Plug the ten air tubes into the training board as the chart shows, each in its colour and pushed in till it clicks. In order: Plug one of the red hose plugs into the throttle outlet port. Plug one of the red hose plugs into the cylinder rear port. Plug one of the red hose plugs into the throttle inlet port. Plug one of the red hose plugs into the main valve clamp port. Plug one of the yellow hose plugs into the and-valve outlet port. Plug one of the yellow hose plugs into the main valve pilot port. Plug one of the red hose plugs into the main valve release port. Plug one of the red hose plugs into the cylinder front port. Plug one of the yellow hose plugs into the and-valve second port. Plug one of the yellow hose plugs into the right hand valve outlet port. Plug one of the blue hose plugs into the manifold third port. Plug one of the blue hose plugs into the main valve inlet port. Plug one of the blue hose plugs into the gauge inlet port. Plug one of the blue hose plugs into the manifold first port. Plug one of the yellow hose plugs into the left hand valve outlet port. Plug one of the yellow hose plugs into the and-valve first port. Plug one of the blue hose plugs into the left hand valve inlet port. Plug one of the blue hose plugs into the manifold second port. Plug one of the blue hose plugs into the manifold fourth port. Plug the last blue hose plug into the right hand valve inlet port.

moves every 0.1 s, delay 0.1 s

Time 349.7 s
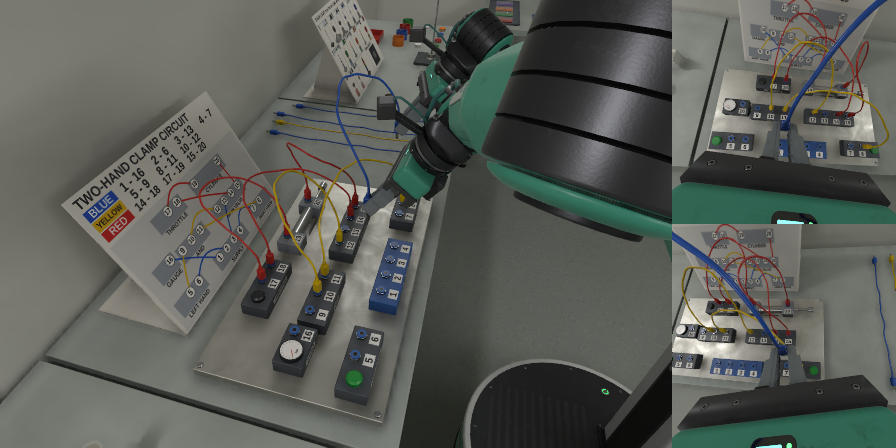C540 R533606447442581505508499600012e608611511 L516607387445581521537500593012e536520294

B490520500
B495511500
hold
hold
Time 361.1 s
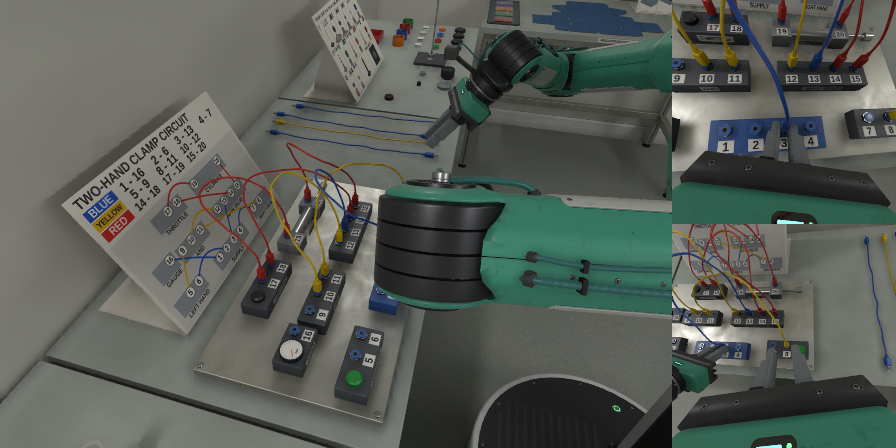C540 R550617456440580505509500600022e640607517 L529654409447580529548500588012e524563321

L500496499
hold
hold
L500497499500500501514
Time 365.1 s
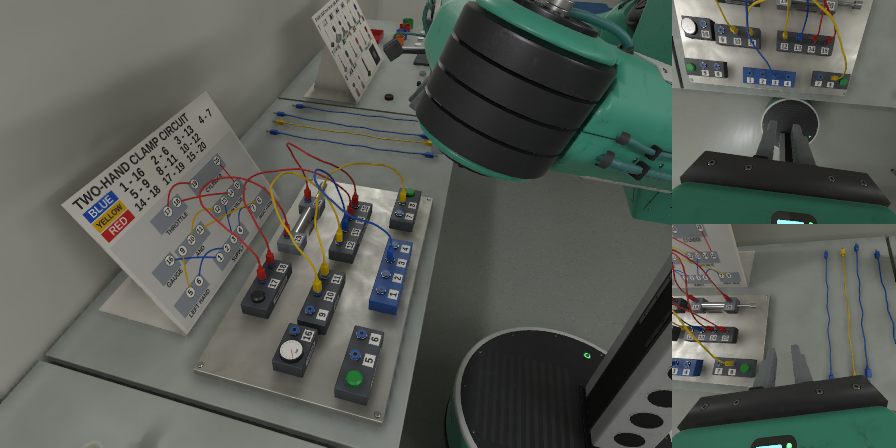C540 R546617505440580505509500600022e637607567 L545595421499600501537500593022e532529329

B526431500
B526431500
B525432500
B525434500
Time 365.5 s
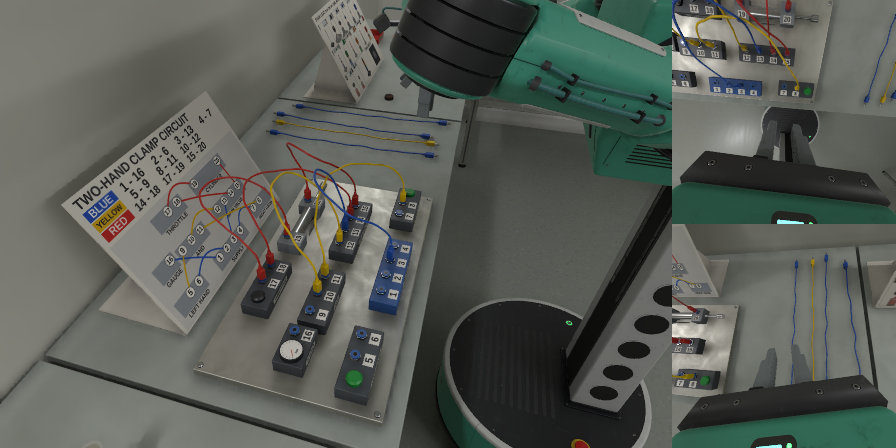C540 R545617536440580505509500600022e635607597 L543595451499600501537500593022e531529360

B524438500
B522441501
B520446501
B518451500
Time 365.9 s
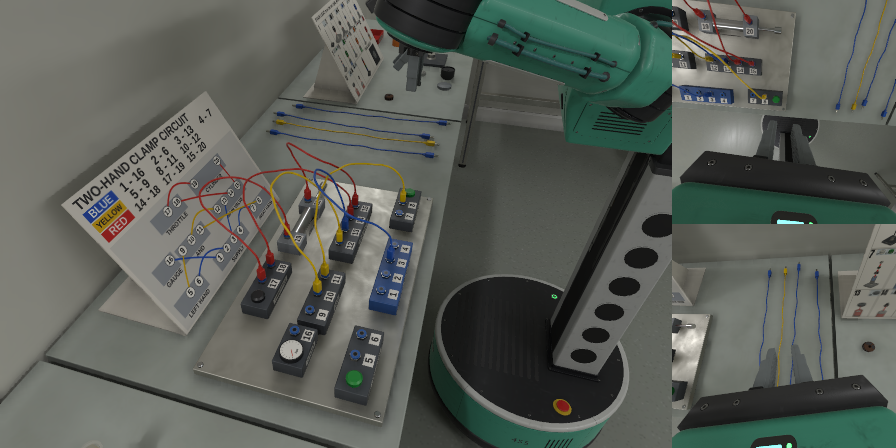C540 R543617562440580505509501600022e633607624 L542595478499600500537500593022e529529386

B516458500
B513465500
B511473500
B508480500
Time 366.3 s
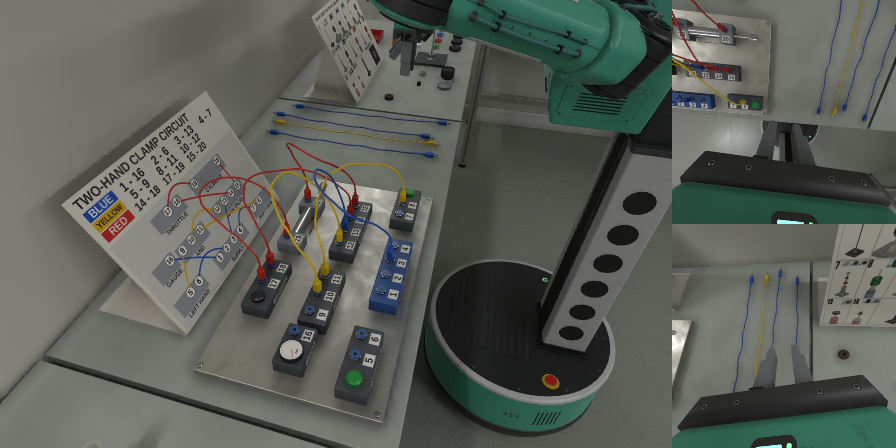C540 R542617579440580505509501600022e632607640 L541595494499600500537500593022e528529402

B504489500
hold
hold
hold
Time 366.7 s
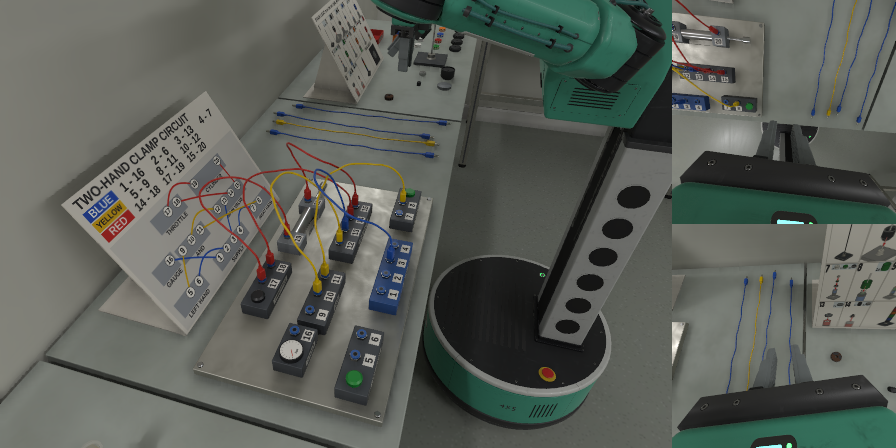C540 R542616581440580505509500600022e632607643 L541595497499600501537500593022e528529405

hold
hold
hold
hold
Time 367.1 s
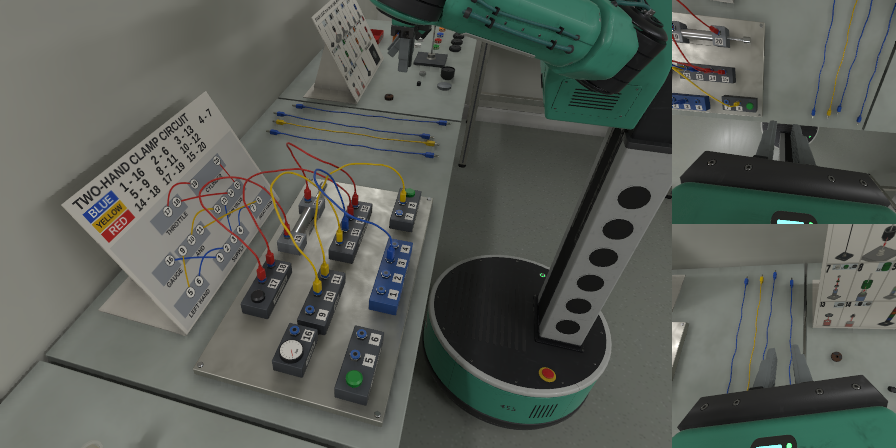C540 R542617581440580505509500600022e632607643 L541595497499600501537500593022e528529405

hold
R498499499503497500500
R494499499506494499504
R489498497510491498500
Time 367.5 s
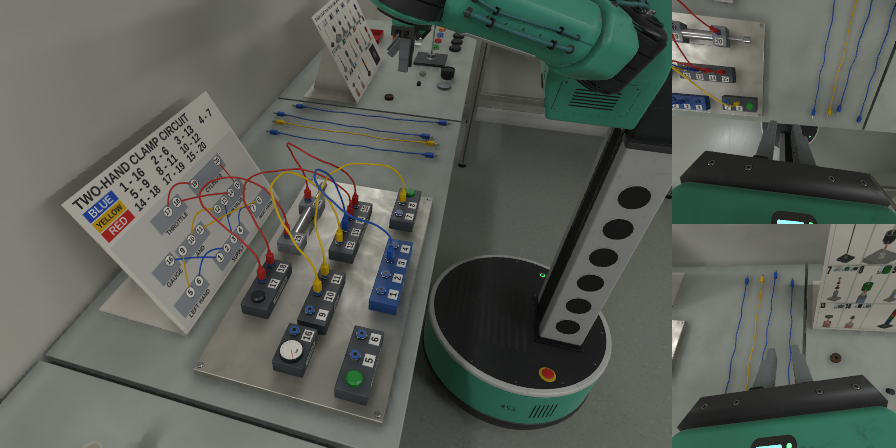C540 R541617581441580506504496600025e630606643 L541595497499600501537500593022e528529405

R487498496512488497500
R485498496514486497500
R485498496514486498500
R485498496514486498500
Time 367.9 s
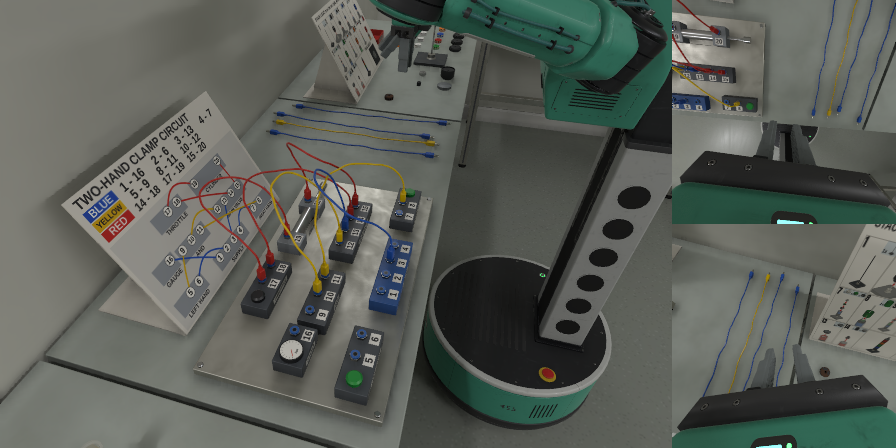C540 R534616580442581510486478596026e622604641 L541595497499600501537500593022e528529405

R485498496514486498500
R485498496514487497500
R485497496514487497500
R484497496514486498500
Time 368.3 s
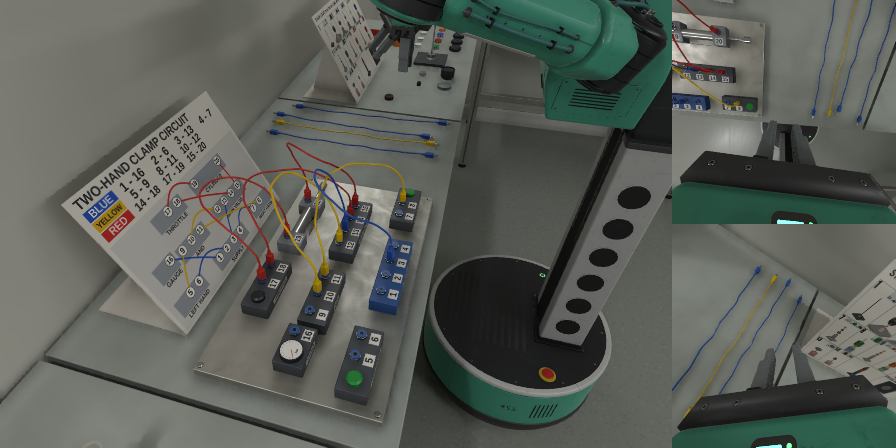C540 R528616578443581515466460585026e613601639 L541595497499600501537500593022e528529405

R484497497513486498505
R485497496513486497500 L504503500499500498500
R485497496514487497500 L507507501499500496505
R484498495514487498500 L511512503498499494500
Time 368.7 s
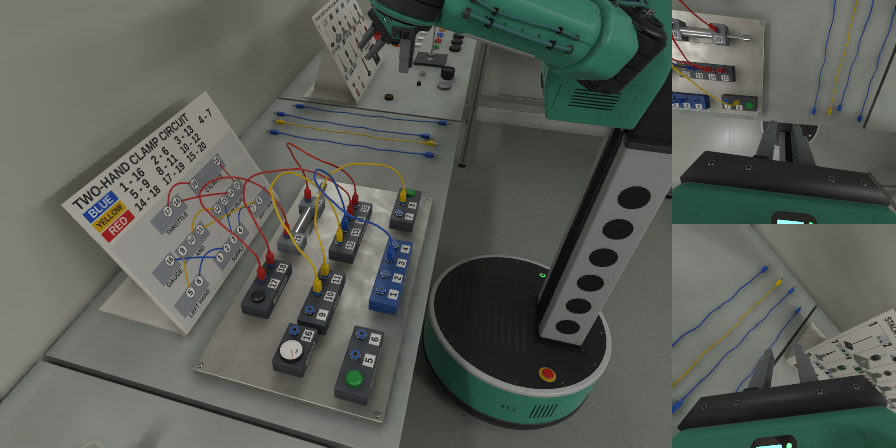C540 R521615577443580519449447567031e606598637 L542596497502600500537500593027e527530406

R484498496514486498500 L514516505497499493500
R484497497513486498500 L515518506497499491500
R485497498513486498500 L515518506497499491500
R485497496514486498500 L515518506497499491500
